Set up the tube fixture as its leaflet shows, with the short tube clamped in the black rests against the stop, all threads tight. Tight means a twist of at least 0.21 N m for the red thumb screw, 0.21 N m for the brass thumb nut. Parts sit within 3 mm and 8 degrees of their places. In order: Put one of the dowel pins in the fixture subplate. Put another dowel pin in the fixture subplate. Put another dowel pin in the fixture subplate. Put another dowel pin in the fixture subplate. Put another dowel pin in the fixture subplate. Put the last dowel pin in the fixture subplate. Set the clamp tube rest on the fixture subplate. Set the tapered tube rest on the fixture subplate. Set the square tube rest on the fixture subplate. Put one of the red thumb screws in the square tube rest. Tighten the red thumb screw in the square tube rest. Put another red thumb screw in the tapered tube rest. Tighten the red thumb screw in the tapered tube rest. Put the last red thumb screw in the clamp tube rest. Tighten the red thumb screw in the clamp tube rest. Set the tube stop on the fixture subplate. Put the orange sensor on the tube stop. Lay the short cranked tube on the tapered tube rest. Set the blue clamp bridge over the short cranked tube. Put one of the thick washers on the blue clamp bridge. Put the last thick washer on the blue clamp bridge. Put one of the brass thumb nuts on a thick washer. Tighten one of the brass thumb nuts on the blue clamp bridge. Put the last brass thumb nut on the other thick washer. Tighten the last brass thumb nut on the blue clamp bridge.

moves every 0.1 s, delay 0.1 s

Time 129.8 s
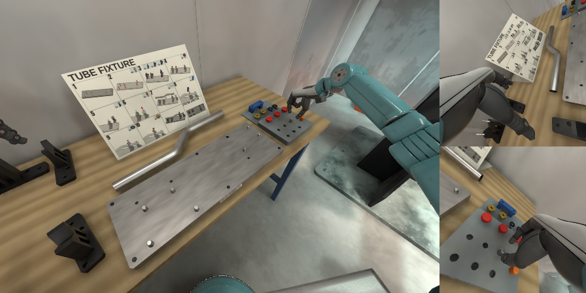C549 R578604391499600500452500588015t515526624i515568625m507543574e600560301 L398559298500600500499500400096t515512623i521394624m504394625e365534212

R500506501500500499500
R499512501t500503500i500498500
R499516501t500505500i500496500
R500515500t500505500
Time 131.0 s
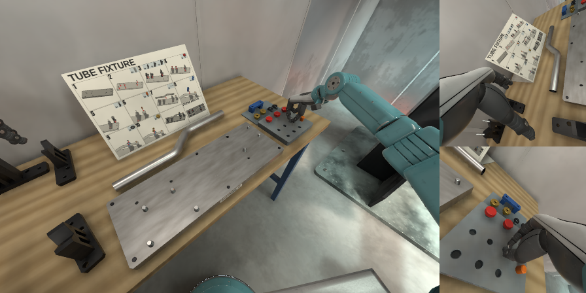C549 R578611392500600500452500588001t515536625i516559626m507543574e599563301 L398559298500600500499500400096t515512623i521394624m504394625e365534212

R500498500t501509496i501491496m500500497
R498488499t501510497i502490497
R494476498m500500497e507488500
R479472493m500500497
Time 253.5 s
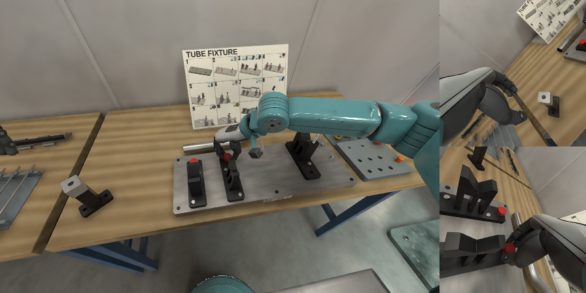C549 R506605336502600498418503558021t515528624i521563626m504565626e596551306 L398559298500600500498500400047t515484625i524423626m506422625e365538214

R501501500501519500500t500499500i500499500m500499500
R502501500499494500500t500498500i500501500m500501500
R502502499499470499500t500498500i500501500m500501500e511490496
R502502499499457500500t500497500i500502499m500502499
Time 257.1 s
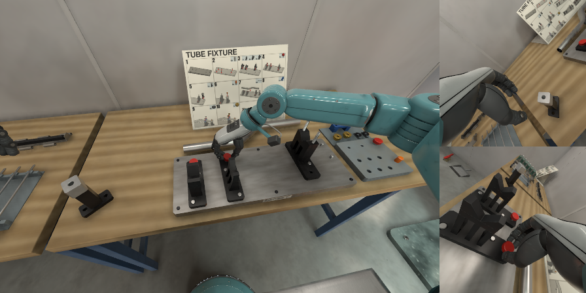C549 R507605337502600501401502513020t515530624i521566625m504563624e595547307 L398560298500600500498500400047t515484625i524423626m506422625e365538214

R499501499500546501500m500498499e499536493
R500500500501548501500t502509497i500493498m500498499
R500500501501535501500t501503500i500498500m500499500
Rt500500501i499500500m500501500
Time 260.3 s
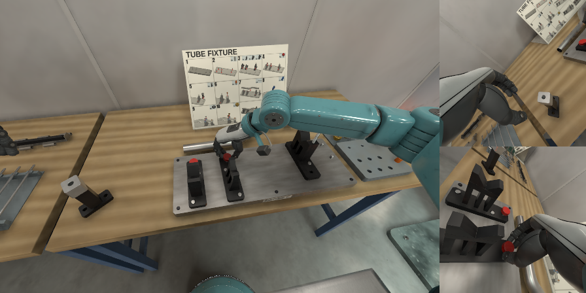C549 R507605337502600500415502553019t514530624i522566625m504563624e596557304 L398559298500600500499500400047t515484625i524423626m506422625e365538214

R499500500501532501500t501504499i500497499m500499499
R499500500501515500500t500499500i500501500m500501500
Rt500499500i500502500m500502500
Rt500499500i500502500m500502500
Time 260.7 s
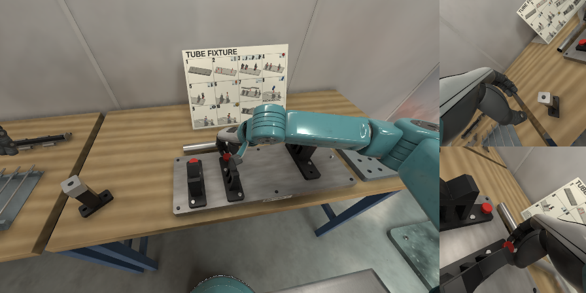C549 R507605337501600501442500581022t514528624i522566625m504563624e594560305 L398559298500600500499500400047t515484625i524423626m506422625e365538214

Rt501499500i500503500m500503500
Rt501497500i500503500m500504500
R500500500500495500500i500501500
R500500500499476499500i500499500
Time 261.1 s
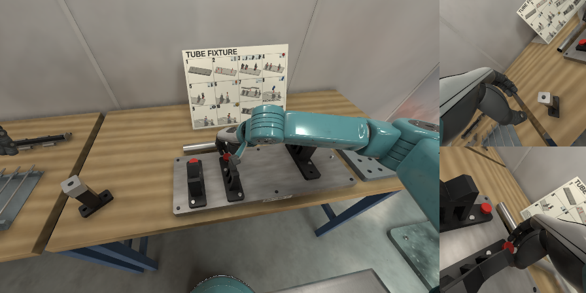C549 R507605337501600501441500581028t514525624i522570625m504568624e593560305 L398559298500600500498500400047t515484625i524423626m506422625e365538214

R500501500499458499500t500498500i499500500m500501501
R501500501499452500500m500502501
R500499501500453501500
R500499501500454501500t501499500
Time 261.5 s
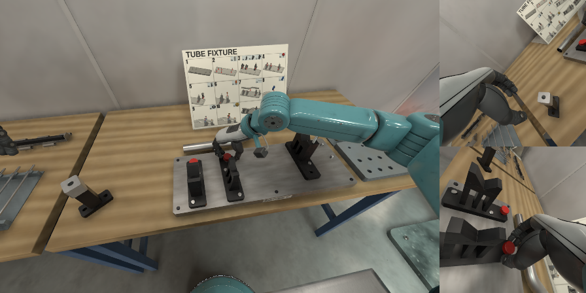C549 R507605337503600500406502535031t514523624i521570625m504570625e596556305 L398559298500600500499500400047t515484625i524423626m506422625e365538214

R500499501499454501500t501500500
R499499501499453500500e472500513
R499500500499449500500
R499500500500445500500t500503500i500499500m500498500
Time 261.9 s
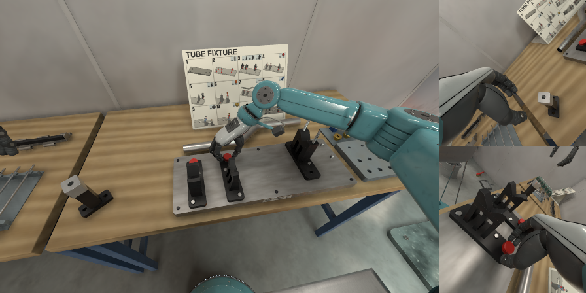C549 R507605337502600501406502467032t515523624i521570625m504570625e589556308 L398559298500600500499500400047t515484625i524423626m506422625e365538214

R499500499500444500500t500504500i500497500m500496500
R500500499500444499500t500504500e444491512
R500500500500444498500t500504500i500497500m500496500
R500500500500450498500i500497500m500496500e450486504
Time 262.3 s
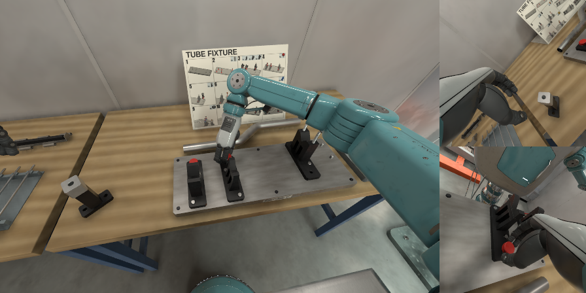C549 R507605337500600500461500408025t515526624i521568625m504567625e568555315 L398560298500600500499500400047t515484625i524423626m506422625e365538214

R500500500500472499500t500499500i500501500m500501500
R501500500501499499500t501515496i500492498m500497499e499494502
R501501500501526499500t502528490i500483495m501493497e525499501
R501501500501545499500t502522493i500487496m501494498
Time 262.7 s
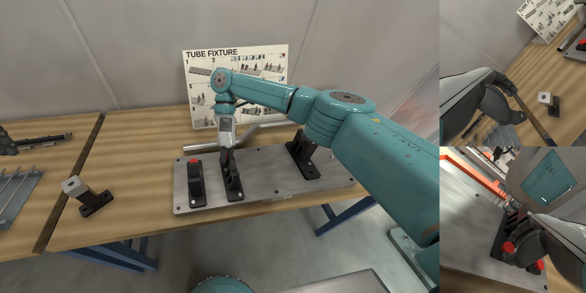C549 R507605337501600501486501401021t515529624i521566625m504564624e556551316 L398560298500600500498500400047t515484625i524423626m506422625e365538214

R501500500501553500500t504522492i499486496
R501500500501554501500t505524491i499485495m500495498
R501500500500555501500t505526490i499484494m500494497
R501500500500554501500t505529489i499480493m500491497
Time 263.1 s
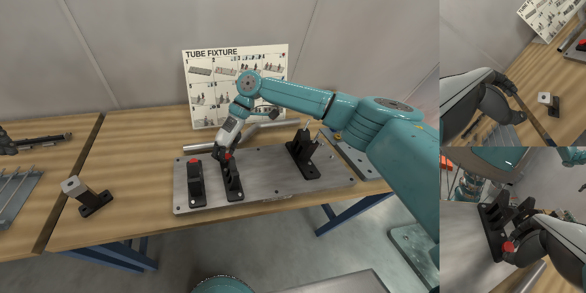C549 R507605337502600501421502438019t514530623i521566625m504563624e576553313 L398559298500600500498500400047t515484625i524423626m506422625e365538214

R500500499501551501500
R500500499501549501500t505526490i499482494
R500500499500546501500t505524491i499484495m500493497
R500500499500544501500t505522493i498486496m500494498e514504491
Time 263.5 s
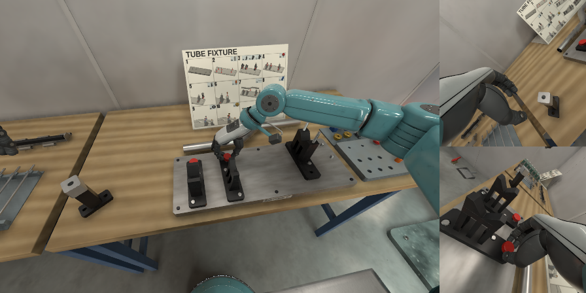C549 R507605337502600500401502516019t514530624i522565625m504563624e595552306 L398559298500600500498500400047t515484625i524423626m506422625e365538214

R499501499501544501500t505520493i498487496m500495498e505521491
R499500499501548501500t505519494
R499500500501546501500t503513497i500491498m500497499
R499500500501530501500t500503500i500498500m500499500
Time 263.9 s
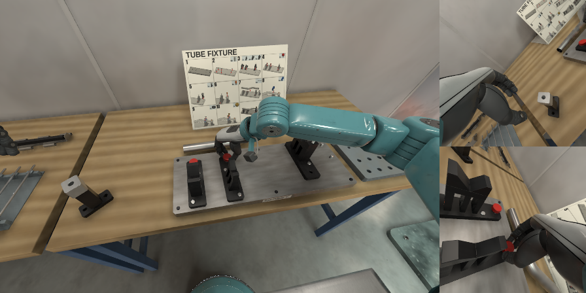C549 R507605337502600500432501574020t516529624i521566625m503562624e595559305 L398560298500600500498500400047t515484625i524423626m506422625e365538214

R499500500501508501500t499500500i500501500m500501500
R499501500500479500500t500499500i500502500m500502500
R500501500500457499500i500502500m500503500
R500500500500452500500t500498499i500502500m500503500
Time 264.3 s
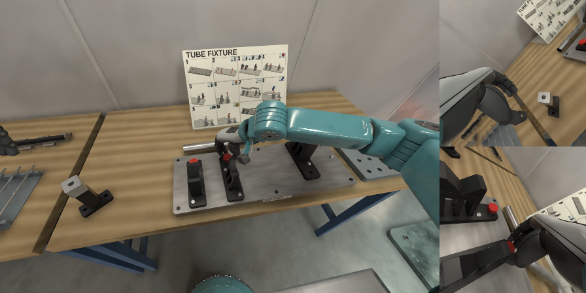C549 R507606337502600500418502557024t515527624i521568625m503565625e596558304 L398560298500600500498500400047t515484625i524423626m506422625e365538214

R500499501500454500500t500495499i500504500m500505500
R500499501500454500500t500496500
R499499501499452500500i500501500
R499500500499450500500m501502501
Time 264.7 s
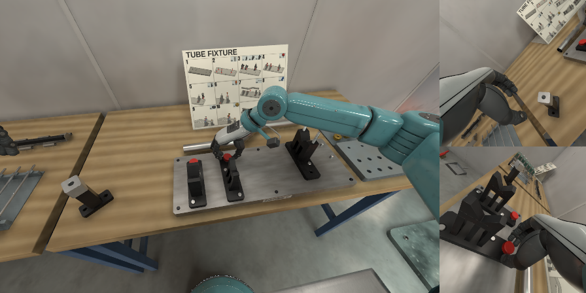C549 R507606337502600501400502500032t515523624i521572625m503569625e594556306 L398560298500600500499500400047t515484625i524423626m506422625e365538214

R499500500499447500500e461499516
R500500499499445500500t500505500i500496500m501496500
R500499500500444500500i500496500m500495500
R500500500500444499500i500495500m500495500
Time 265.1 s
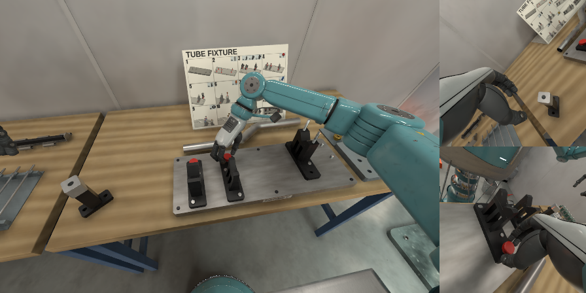C549 R507605337500600501437501422026t515526624i521568625m504567625e573556314 L398559298500600500499500400047t515484625i524423626m506422625e365538214

R500500499500444498500t500504500i500495500m500496500e442488508
R500500499500453498500t501506499i500496499m500498499e454484504
R500500500t502521493i499488496m500495497
R501500500501505499500t503533486i499480492m500491496e504495501
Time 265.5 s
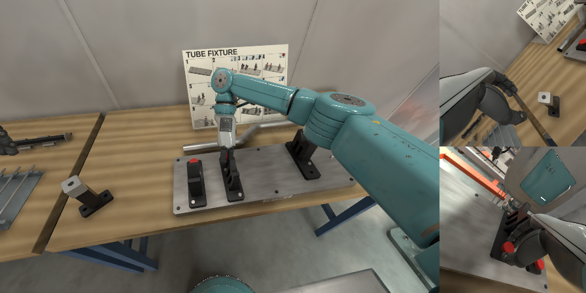C549 R507605337500600500493500400022t516528624i521566625m504564625e557552316 L398559298500600500499500400047t515484625i524423626m506422625e365538214

R501500500501531499500t502530488i499482493m500492497
R500500500501547500500i499481493m500491497
R500500500501553501500t503527489i499482494
R500500500501553501500t503525491i499484495m501493498
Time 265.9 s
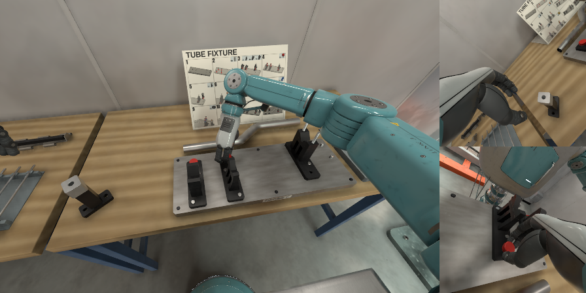C549 R507606337501600501447502415019t514530624i521565625m504563624e566553315 L398560298500600500498500400047t515484625i524423626m506422625e365538214

R500500500500553500500t503522492i499485495m501494498
R500500500500553501500t503520493i499487496e545498486
R500500500500550501500t502518495i499488497m500495499
R500500501500547501500t502516495i499489497m500496499
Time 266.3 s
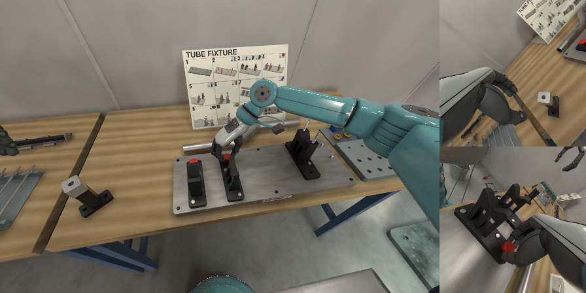C549 R507605337502600501403502477020t515530624i521565625m504564625e587554310 L398559298500600500498500400047t515484625i524423626m506422625e365538214

R500500500500545501500t502515495i499490497
R500500500501544501500t502514496i499491498e512510491
R500500500500545500500t501513496e502526492
R500500501500548500500t502514496i500491497
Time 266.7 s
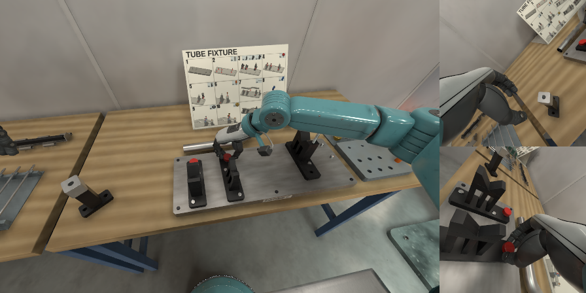C549 R507605337501600501409501542020t515529624i521566625m504564625e597554305 L398559298500600500498500400047t515484625i524423626m506422625e365538214

R500500501501543501500t501508498i500495498m500498499
R500500501501527501500t500501500i500499500m500499500
R500500501500512500500t500499500i499501500m500501500
Rt500499500i499502500m500502500
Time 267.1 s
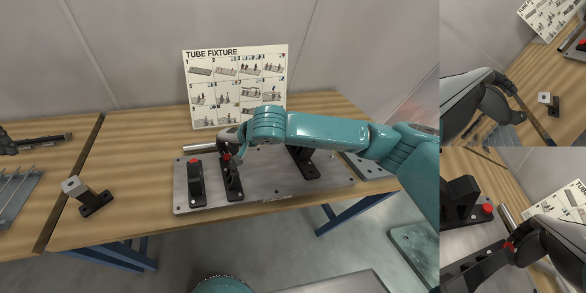C549 R507605337501600501442500581023t514527624i521566625m504564625e593561305 L398559298500600500499500400047t515484625i524423626m506422625e365538214

Rt500499500i500502500m500503500
Rt500498500i500503500m500503500
Rt501496500i500504500m500505500
Ri500502500
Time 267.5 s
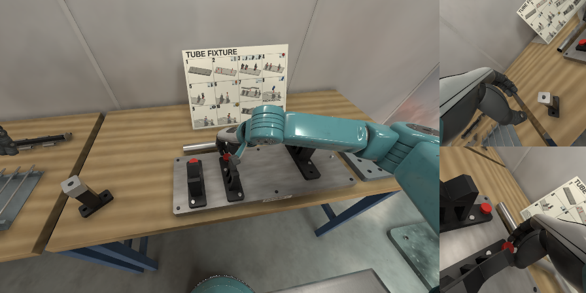C549 R507605337501600501442500582027t514525624i521569625m504567625e593561305 L398559298500600500498500400047t515484625i524423626m506422625e365538214

R500500500500497500500i500501500
R500501500500478499500
R500501500499458499500
R501500500499451500500e508482501
